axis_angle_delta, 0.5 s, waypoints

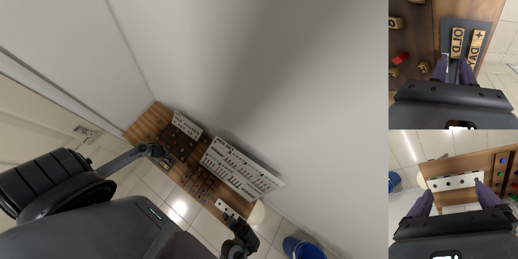R 159 -259 139, 0 0 -100, 0 100 0, 94. L 198 289 49, 0 0 -100, -99 10 -1, 29. Base. Head 37 69. Camera 204 34 970, 29 22 -93, 60 -80 0

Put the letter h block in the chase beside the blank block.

right position: 0.0 0.0 0.0
left position: 6.7 3.0 1.2; rotation: 0.00 0.00 -1.00 53.6; gripper: 3.1
base: 0.0 0.0 0.0
head: -0.1 0.0
